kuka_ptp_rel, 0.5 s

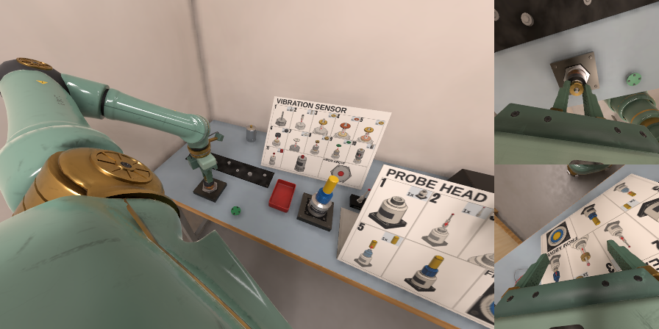R joints 123 32 -122 80 -92 95 -172, 548 -226 250, 0 0 -100, -5 100 0, 110. L joints 44 104 -67 127 101 -72 -136, 271 459 79, 0 -1 -100, -7 -100 0, 25. Torso joints 366. Base. Head 48 45. Camera 111 61 545, 47 53 -71, 74 -67 0

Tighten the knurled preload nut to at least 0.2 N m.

R: PTP_REL {A1 0.01, A2 -0.05, A3 0.01, A4 0.01, A5 0.00, A6 0.01, A7 0.04}
L: PTP_REL {A1 -0.09, A2 0.09, A3 -0.02, A4 -0.24, A5 0.11, A6 0.17, A7 -9.58}
L: GRIP(18.8)
